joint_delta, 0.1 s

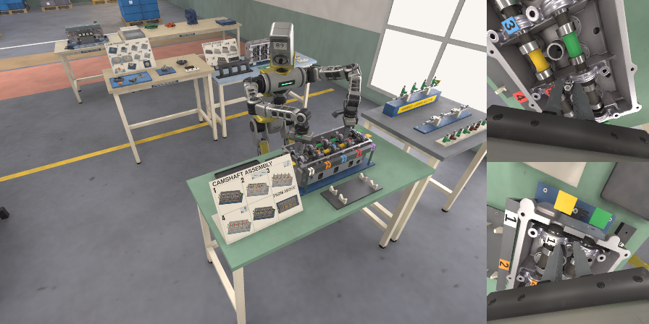R joints 92 22 -83 55 -93 97 -98, 584 -174 191, 0 0 -100, -75 -66 0, 18. L joints 111 21 -118 68 -64 80 99, 551 146 191, 0 0 -100, -86 51 0, 18. Torso joints 410. Base. Camera 1554 -848 1042, -73 27 -62, 37 93 -3

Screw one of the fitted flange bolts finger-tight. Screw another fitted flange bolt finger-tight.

R501504497507503499224500 L512492475498523489772500 B500500500
